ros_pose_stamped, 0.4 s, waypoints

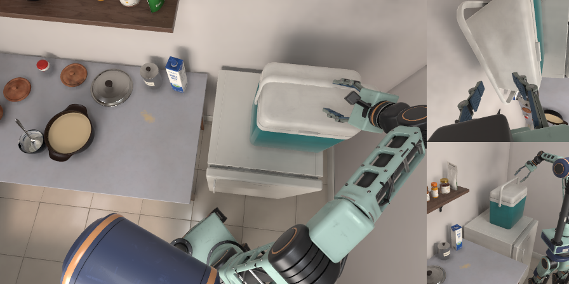R 593 201 475, 26 57 -78, -65 -49 -58, 75. Camera 100 167 1157, 17 22 -96, 78 -62 0
pose: {position: {x: 0.5932, y: 0.2008, z: 0.4750}, orientation: {x: -0.864, y: 0.377, z: -0.004, w: 0.333}}
gripper: {position: 0.0752}

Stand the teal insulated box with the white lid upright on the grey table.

pose: {position: {x: 0.6209, y: 0.2267, z: 0.4807}, orientation: {x: -0.883, y: 0.336, z: -0.046, w: 0.326}}
